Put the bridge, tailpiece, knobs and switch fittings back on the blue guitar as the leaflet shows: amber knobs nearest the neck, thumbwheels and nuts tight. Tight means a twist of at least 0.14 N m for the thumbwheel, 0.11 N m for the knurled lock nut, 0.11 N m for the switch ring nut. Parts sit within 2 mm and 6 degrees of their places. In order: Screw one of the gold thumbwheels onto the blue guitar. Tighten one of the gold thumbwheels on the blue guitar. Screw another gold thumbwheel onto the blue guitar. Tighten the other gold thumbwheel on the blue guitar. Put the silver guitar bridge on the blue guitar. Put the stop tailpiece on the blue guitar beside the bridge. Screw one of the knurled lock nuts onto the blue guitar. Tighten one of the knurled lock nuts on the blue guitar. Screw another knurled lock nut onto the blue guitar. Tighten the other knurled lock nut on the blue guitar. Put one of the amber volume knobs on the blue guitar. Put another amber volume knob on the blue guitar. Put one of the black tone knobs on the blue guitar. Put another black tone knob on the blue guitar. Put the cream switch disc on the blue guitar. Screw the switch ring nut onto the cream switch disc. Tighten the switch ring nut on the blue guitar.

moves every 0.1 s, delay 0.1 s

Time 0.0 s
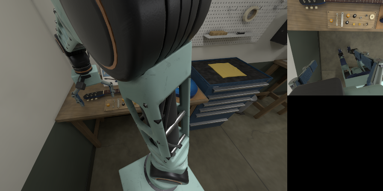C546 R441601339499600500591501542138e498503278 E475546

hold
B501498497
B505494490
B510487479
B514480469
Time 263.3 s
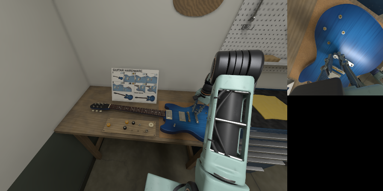C542 R599651373501600501576500435021e560532311 E515542

R501500500499447500500
R500500500500447501500
R500500500500447501500
R500500500500446500500
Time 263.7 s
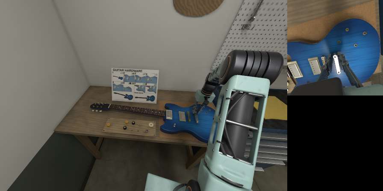C542 R600650373499600501600501509021e566531308 E515542

R499501500500447500500
R500500500500447500500
R500500500500446500500
R500500500500446500500
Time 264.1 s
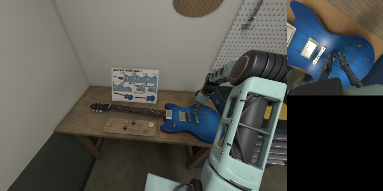C542 R600650373499600500562500578021e572532305 E515542

R500500499500447500500
R500500499500447500500
R500500500500447500500
R500500500500446500500
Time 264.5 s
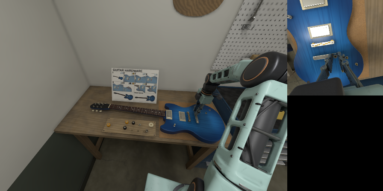C542 R600650373500600499486501599021e579533302 E515542

R500500500500447500500
R499501500499448500500
R500501501500460500500
R500500501500474500500
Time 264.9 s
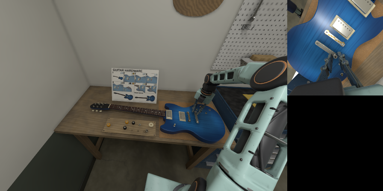C542 R600651373501600499424501565021e585535299 E515542

R500500499500487500500
R500500500
hold
R500500500500501501489
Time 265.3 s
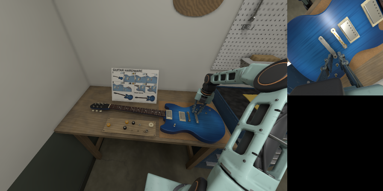C542 R600651373501600499417501555021e586535299 E515542

hold
R500500500500500500500
hold
hold
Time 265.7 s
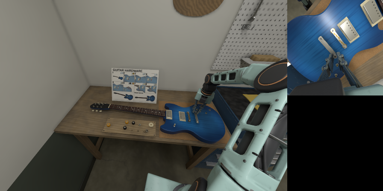C542 R600651373500600499417501556015e586535299 E515542

R500500500500500500495
R500500500500500500504
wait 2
R500500500500508500500
R500500500500518500500
